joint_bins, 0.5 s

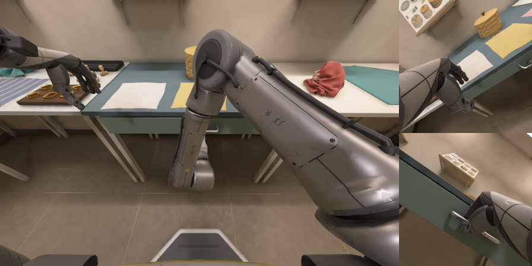R joints 115 -2 -129 117 -154 115 -19, 564 33 717, 85 8 -52, 52 5 85, 0, tips 18 44 133, 18 60 134, 7 49 68, -11 46 60. L joints 82 104 -50 125 -89 74 -132, 472 319 953, 10 0 -99, -99 0 -10, 55, tips 13 -15 134, 24 -86 136, 7 -86 135, -11 -87 131. Torso joints 454. Base. Head 0 46. Camera 136 3 1154, 69 0 -72, 0 -100 0

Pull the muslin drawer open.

134 136 149 149 144 119 122 1 128 128 128 128 128 128 128 128 128 128 128 128 128 128 128 128 128 128 128 135 128 128 128 128 128 128 128 128 128 128 128 128 128 128 128 128 128 128
